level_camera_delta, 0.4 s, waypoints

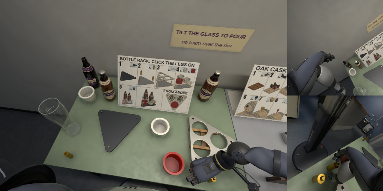R 233 695 67, 0 100 0, -93 0 -36, 42, tips 15 18 124, 24 75 125, 7 76 125, -10 40 66, -21 39 59. L -299 77 355, 0 100 0, -15 0 -99, 96, tips 15 12 123, 21 -106 124, 4 -106 125, -13 -107 122, -28 -104 102. Base. Head 9 54. Camera 1599, 0 81 58, 100 0 0

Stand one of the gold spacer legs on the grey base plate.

R500500500500500500473t500514500i500485500m500485500r500500500l500500500 L500500500 B500500500
